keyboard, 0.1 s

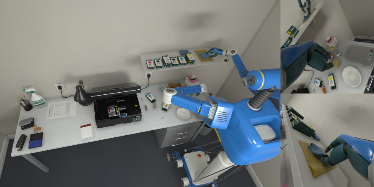R 758 1120 1407, -48 83 30, -70 -56 44, 12, tips 15 28 124, 16 66 126, 6 43 74. L 598 1253 1006, 0 100 0, -23 0 -97, 14, tips 15 -32 124, 21 -61 125, 4 -62 125. Base. Camera 2387, 4 79 62, 100 -5 0

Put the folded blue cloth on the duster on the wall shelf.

R> d6 r1 s4 x1
